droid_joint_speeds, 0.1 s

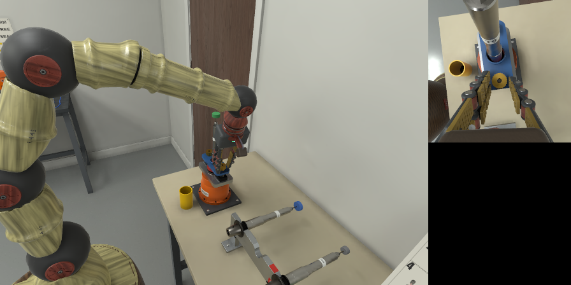R joints 5 -7 26 95 22 65 -91, 535 52 1016, 7 33 -94, 98 -22 0, 33. Torso joints 58. Camera 130 -501 1506, 47 72 -51, 84 -54 2

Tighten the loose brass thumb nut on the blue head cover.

[-0.08, 0.44, -0.09, -0.47, -0.23, 0.67, -1.57, 0.75, 0.000]
